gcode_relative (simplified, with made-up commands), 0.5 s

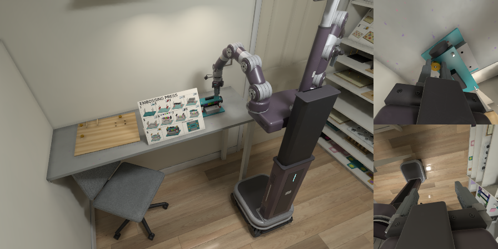R 229 -470 328, 0 0 -100, 0 -100 0, 94. L 518 224 116, -1 -1 -100, -67 75 0, 25. Base. Camera -839 914 1094, 73 -23 -65, -34 -94 -5

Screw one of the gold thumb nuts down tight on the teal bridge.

T2 G91 G1 X0.2 Y0.8 Z0.3 A0.1 B0.1 C-2.5 S37.8
